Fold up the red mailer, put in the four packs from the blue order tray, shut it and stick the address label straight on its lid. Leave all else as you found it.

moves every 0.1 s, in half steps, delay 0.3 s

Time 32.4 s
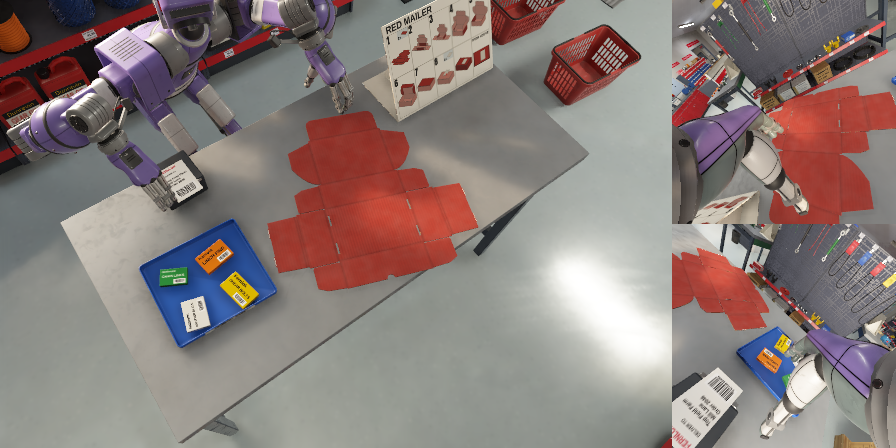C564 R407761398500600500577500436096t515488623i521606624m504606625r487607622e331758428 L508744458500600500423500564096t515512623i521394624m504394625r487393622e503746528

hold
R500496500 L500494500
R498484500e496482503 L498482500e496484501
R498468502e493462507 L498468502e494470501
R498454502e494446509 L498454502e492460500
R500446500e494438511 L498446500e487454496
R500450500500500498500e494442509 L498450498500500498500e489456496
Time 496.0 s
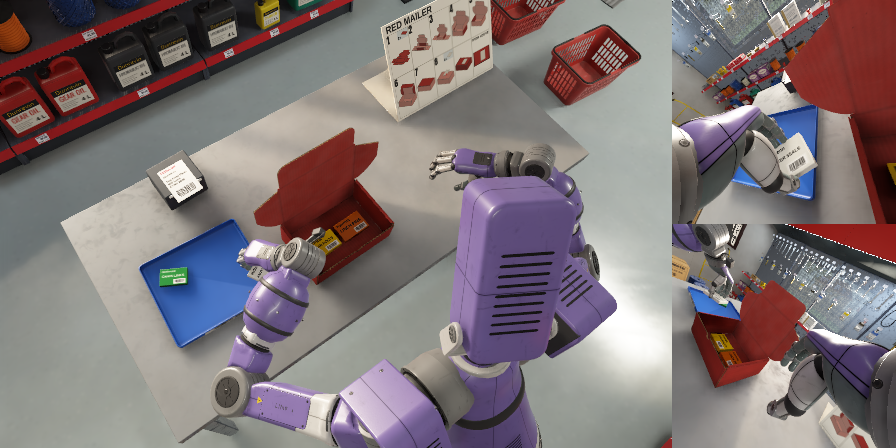C564 R585758407467594511411466529057t515511625i521583625m504583625r487584622e662768357 L476779358497600501590503456052t514487624i521421625m504420625r488420622e470756280

L552498536500522498500
L550498537500522500500
L548498537500522500500
L551500539500522498500
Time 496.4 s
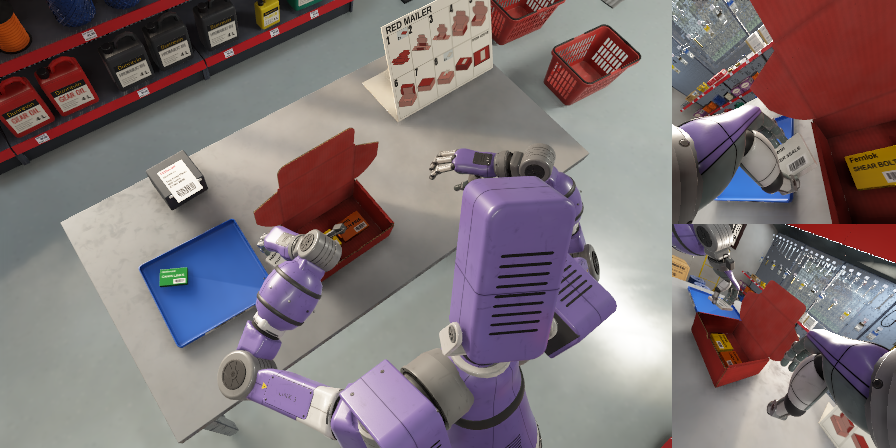C564 R585758407467594511411466529057t515511625i521583625m504583625r487584622e662768357 L488779366498600501581502441052t514487624i521421625m504420625r488420622e473756288

L551502539502522498500
L553504538502522500500
L550512535500518500500e520500531
L545524532500512500500
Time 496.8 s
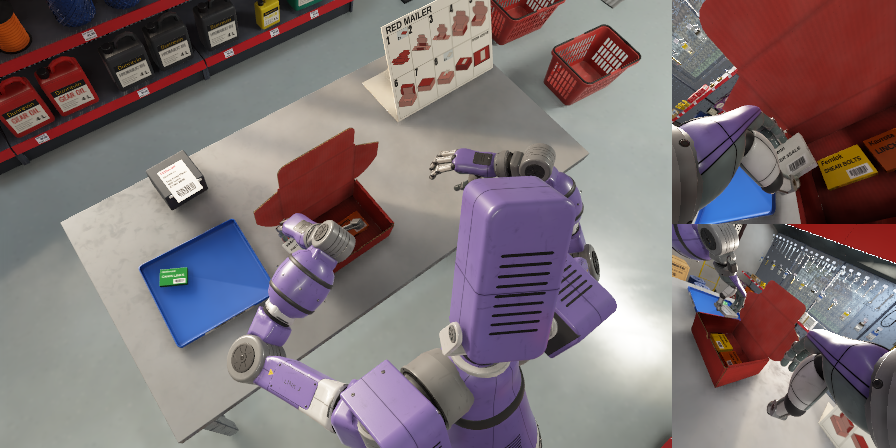C564 R585758407467594511411466529057t515511625i521583625m504583625r487584622e662768357 L498779374499600501570502429052t514487624i521421625m504420625r488420622e476756295

L531542524500508500500
L517554515500506500500
L507548507
L502536502
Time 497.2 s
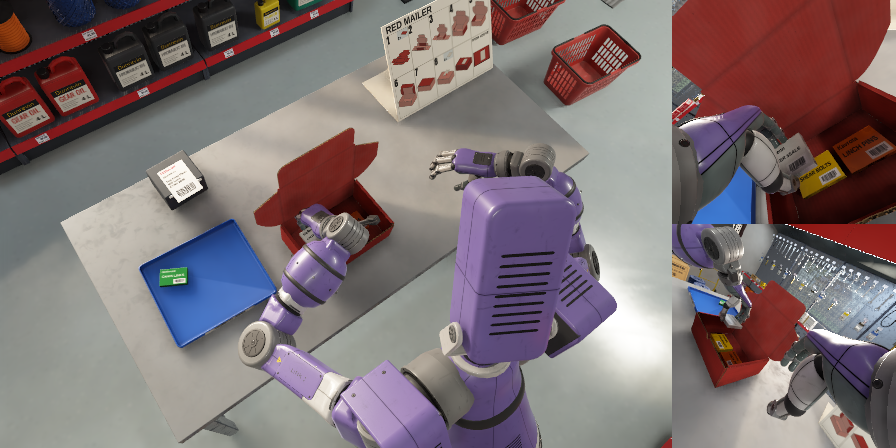C564 R585758408467594511411466529057t515511625i521583625m504583625r487584622e662768357 L508783382498600501562502421052t514487624i521421625m504420625r488420622e481757302

L500518500
Lt501477496i501512498r499503499
hold
hold
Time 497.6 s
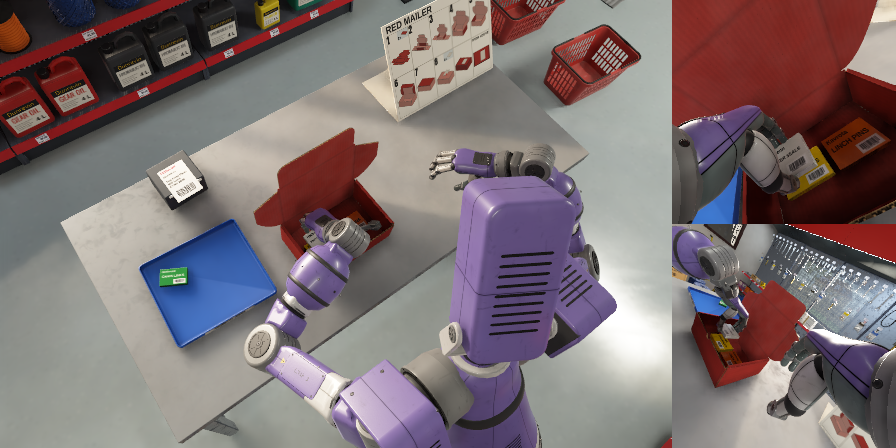C564 R585758407467594511411466529057t515511625i521583625m504583625r487584622e662768357 L509792383498600501560502420052t514487624i521421625m504420625r488420622e484761302

hold
L500502500
L500506500
L500510500
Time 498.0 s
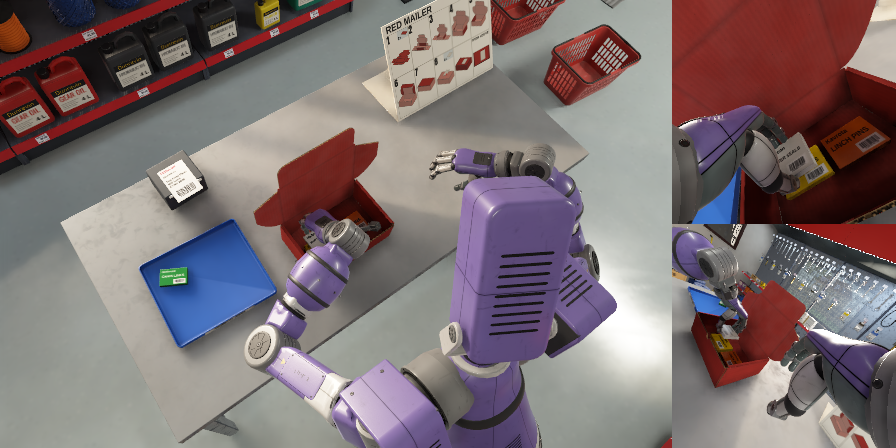C564 R585758407467594511411466529057t515511625i521583625m504583625r487584622e662768357 L509792383498600501560502420052t514487624i522421625m504420626r487421621e484762301

L498510500
L498510500
L500510500
L502510500
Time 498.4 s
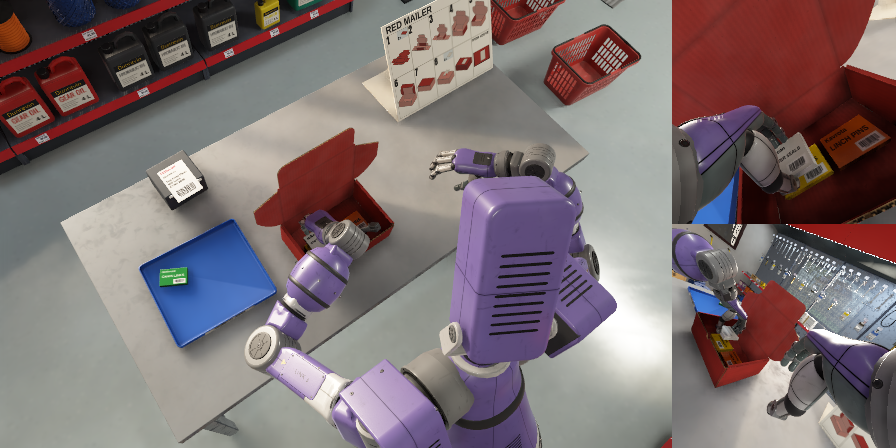C564 R585758407467594511411466529057t515511625i521583625m504583625r487584622e662768357 L509794383498600501560502420052t514487624i522421625m504420626r487422621e484762301

L502510500
L500510500e497498496
L500510498
L500510498
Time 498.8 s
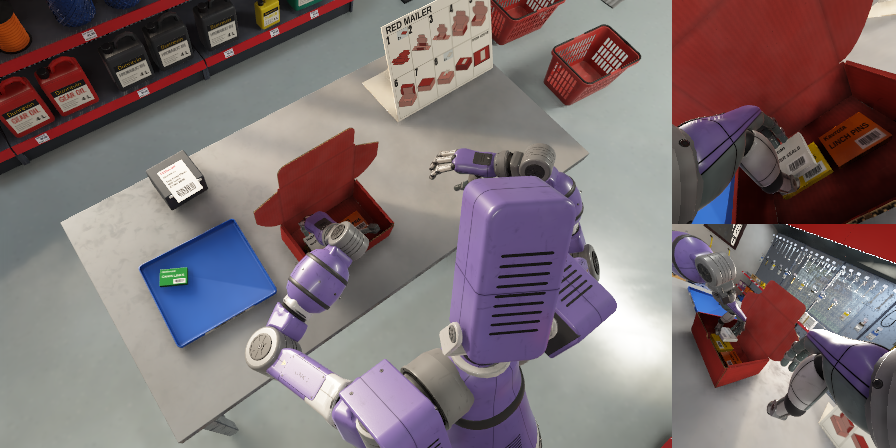C564 R585758407467594511411466529057t515511625i521583625m504583625r487584622e662768357 L509796383498600501560502420052t514487624i522421625m504420626r487422621e484763300

L500512498
L500510500
L500510500t502477497i499512499m500509498r501502500
L500510500
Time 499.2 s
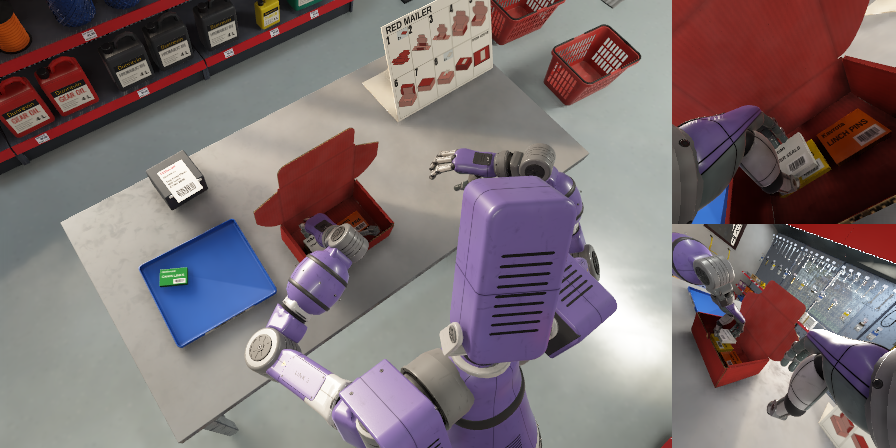C564 R585758407467594511411466529057t515511625i521583625m504583625r487584622e662768357 L510798383498600501560502420052t514487624i522421625m504420626r487422621e484763300

L500510500
L500512500
L500512500
L500510500
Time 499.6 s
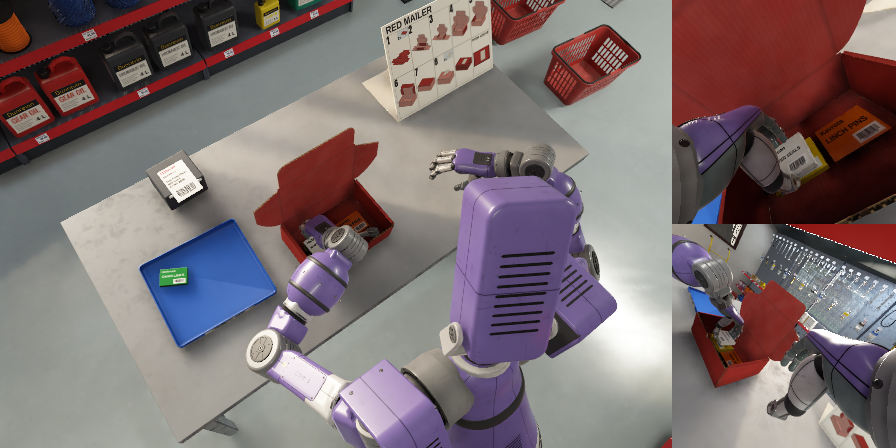C564 R585758407467594511411466529057t515511625i521583625m504583625r487584622e662768357 L509800383498600501560502420052t515487624i522420625m504420626r487422621e484764299

L500506500
L500504500
L500504500
L500504500
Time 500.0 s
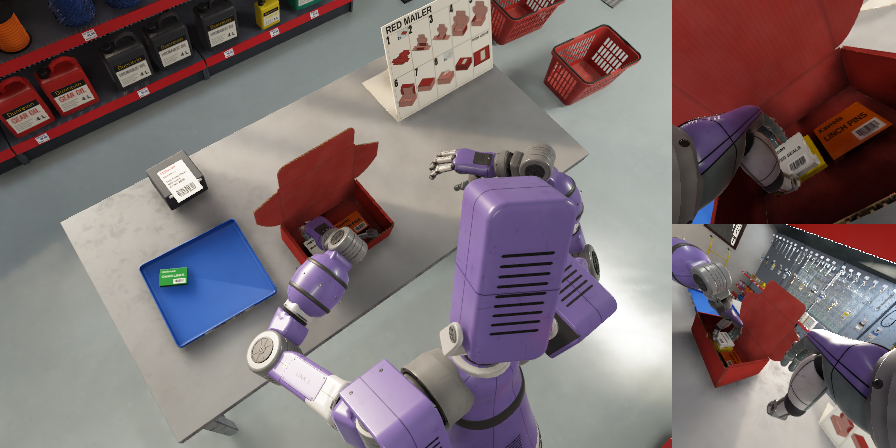C564 R585758407467594511411466529057t515511625i521583625m504583625r487584622e662768357 L509802383498600501560502420052t515487624i521420626m504420625r487422621e485765299

L500506500
L500500500
hold
hold
hold
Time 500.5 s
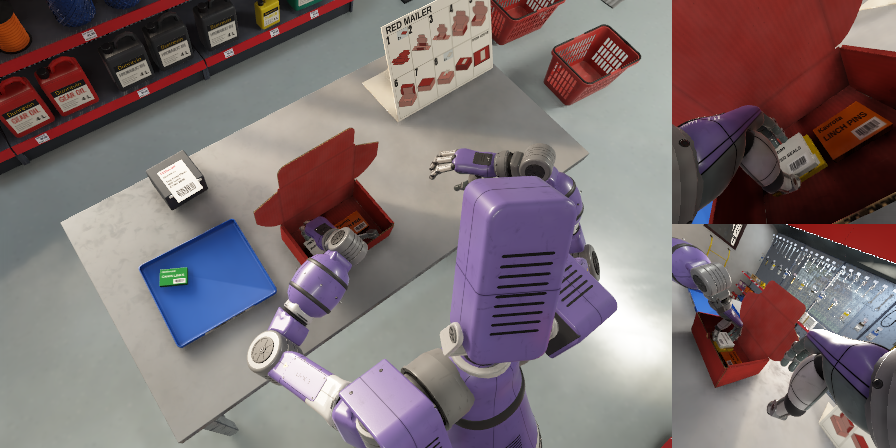C564 R585758407467594511411466529057t515511625i521583625m504583625r487584622e662768357 L509803383498600501560502420052t516487624i521420626m504420625r487422621e485765299

Lt500477496
hold
Lt500488499i500506499m500504499r500501500
Lt501500500i500500501m500501500r500501500
Lt500501500i500499500m500499500r500499500
Lt500501500i500499500m500498500r500498500
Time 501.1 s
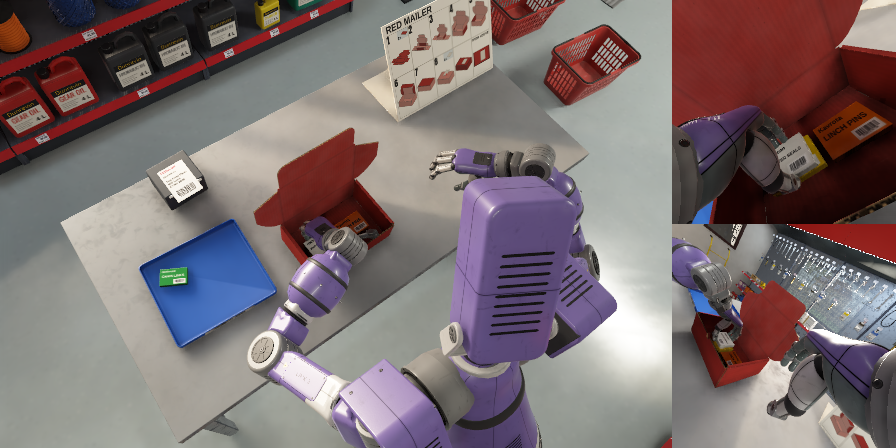C564 R585758407467594511411466529057t515511625i521583625m504583625r487584622e662768357 L509802383498600501560502420053t515488625i521420625m504420625r487421621e485765299

Lt500501500i500498500m500498500r500497500
Lt500502500i500497500m500497500r500497500
Lt500507500i500492500m500492500r500491500
hold
Lt499504500
hold
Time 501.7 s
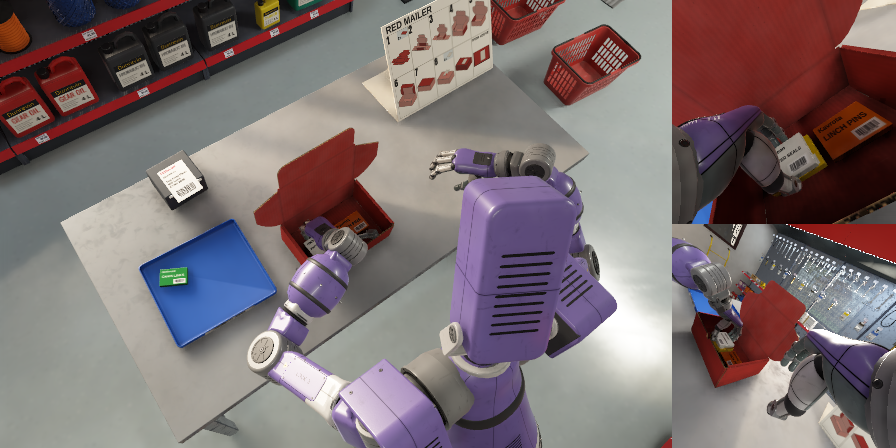C564 R585758407467594511411466529057t515511625i521583625m504583625r487584622e662768357 L509803383498600501560502420058t516491625i522417626m504417625r487418621e485765299

hold
hold
L502486498502500500500
L502470498
L498452498502500502500
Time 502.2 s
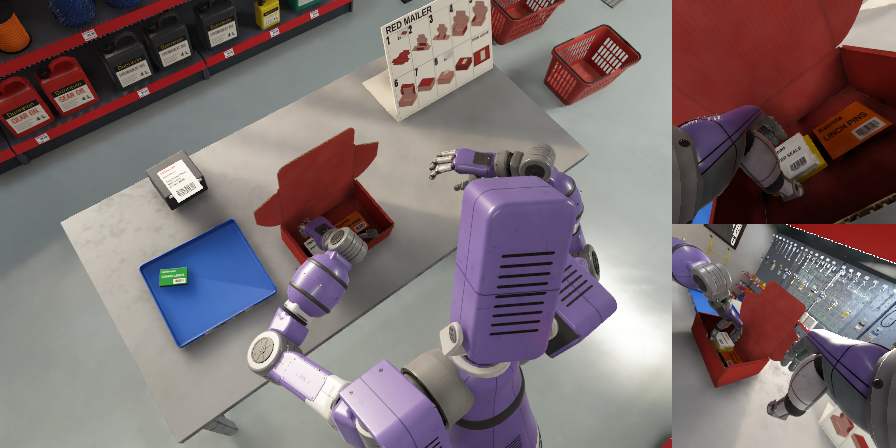C564 R585758407467594511411466529057t515511625i521583625m504583625r487584622e662768357 L509803383498600501560502420071t515497625i522410626m504410625r487411621e485765299

L496442499
L493434495
L487438488500500500500
L476442480e474472491
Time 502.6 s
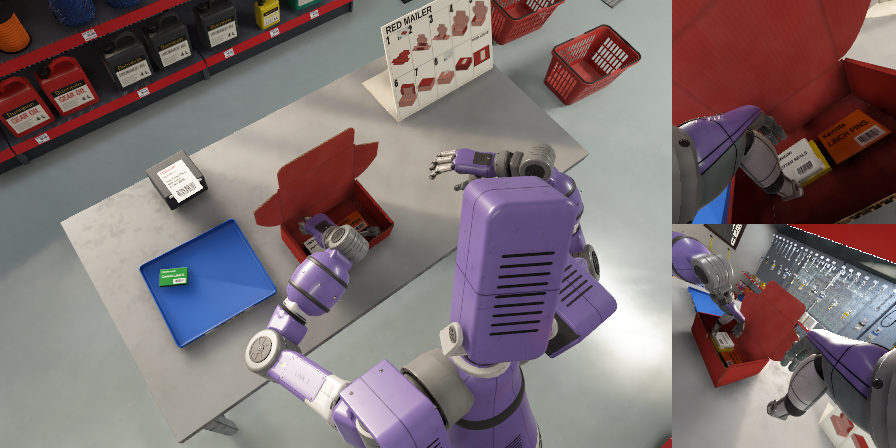C564 R585758407467594511411466529057t515511625i521583625m504583625r487584622e662768357 L509795383498600503560504420071t515497625i522410626m504410625r487410621e484764299

L466454472500502500500
L455474466500506500500
L450492463500508500500
L445500462500508500500
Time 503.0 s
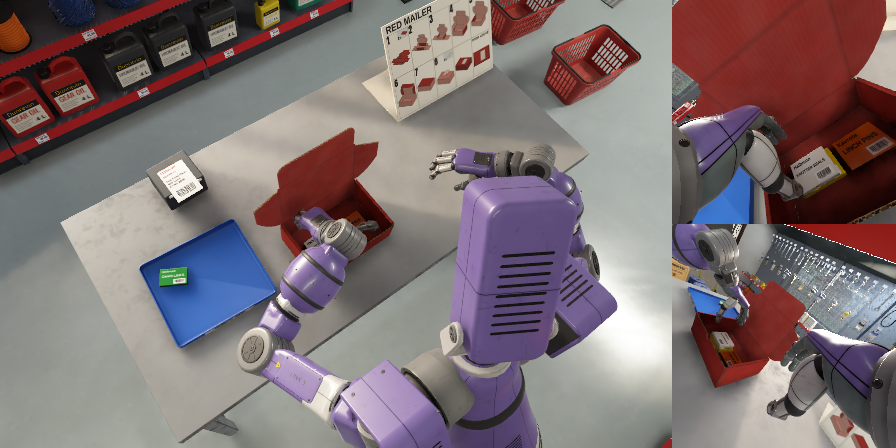C564 R585758408467594511411466529057t515511625i521583625m504583625r487584622e662768357 L506782379498600503560504420071t515497625i522410626m504410625r487410621e480759299

L444502464500508500500
L444502462500508500500
L446502464500506500500
L442500465500506500500e473478438
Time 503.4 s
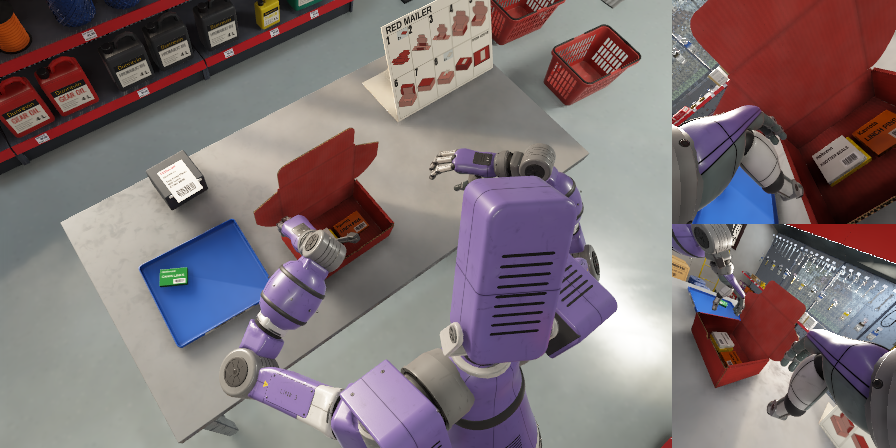C564 R585758407467594511411466529057t515511625i521583625m504583625r487584622e662768356 L495780372498600504555504417071t515497625i522410626m504410625r487410621e473756289

L440500463498506498500
L440498465500506500500
L442498467500506500500
L443500469500508500500
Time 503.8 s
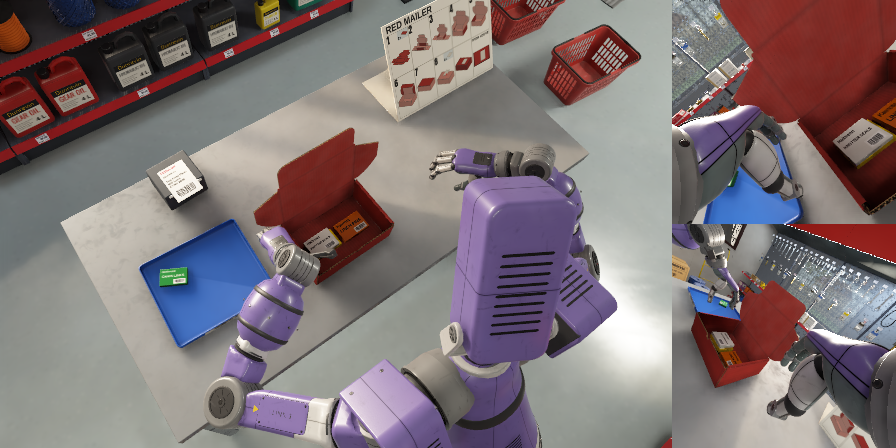C564 R585758407467594511411466529057t515511625i521583625m504583625r487584622e662768357 L483781364498600504551504414071t515497625i522410626m504410625r487410621e468753275

L441502469500508500500
L442504473500508500500
L440504475500510500500
L438506478500510500500
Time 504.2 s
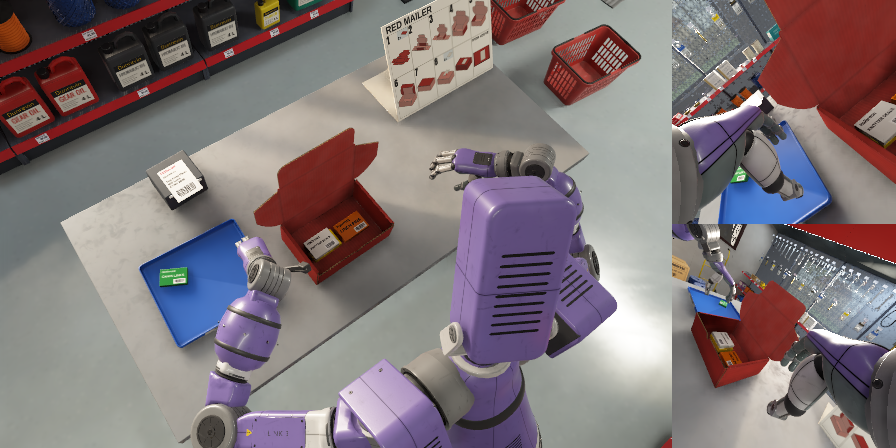C564 R585758407467594511411466529057t515511625i521583625m504583625r487584622e662768357 L471781357498600504546504411071t515497625i522410626m504410625r487410621e464748262

L435506480500510500500
L432508487500510500500
L431510491500512500500
L431514493500510500500
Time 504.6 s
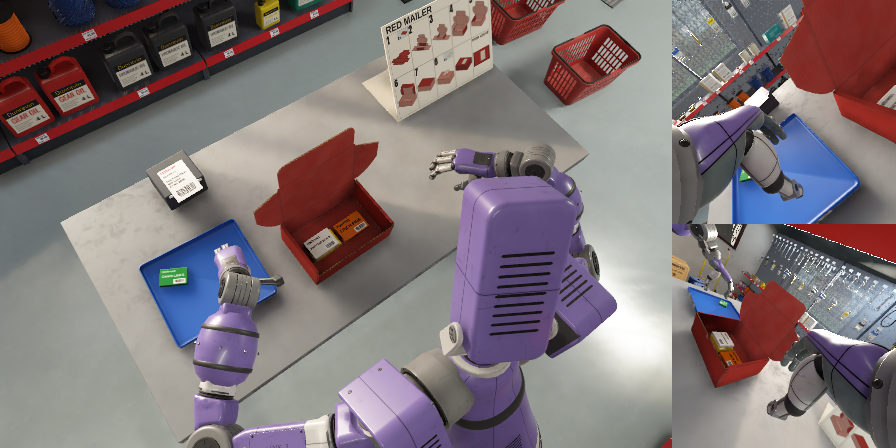C564 R585758407467594511411466529057t515511625i521583625m504583625r487584622e662768357 L458782351498600504540504408071t515497625i522410626m504410625r487410621e463744253

L436514496500510500500
L435516501500510500500
L436518505500510500500
L436520507500512500500
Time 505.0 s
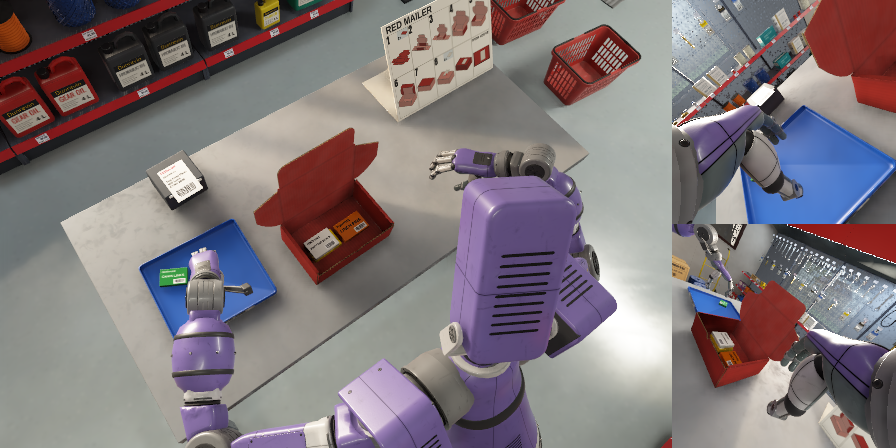C564 R585758407467594511411466529057t515511625i521583625m504583625r487584622e662768357 L443784349499600504533504406071t515497625i522410626m504410625r487410621e463742251

L439522512500512502500e499502535
L442526516500510502500
L445532519500510502500
L449538522500510500500
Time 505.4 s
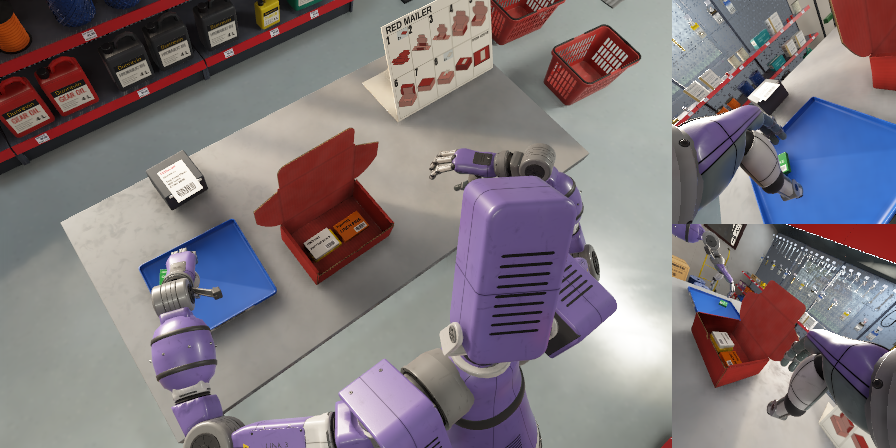C564 R585758407467594511411466529057t515511625i521583625m504583625r487584622e662768357 L430788350500600504524503403071t515497625i522410626m504410625r487410621e463743256

L451538522500508502500
L463530520500506502500
L474524515500504502500
L487512509
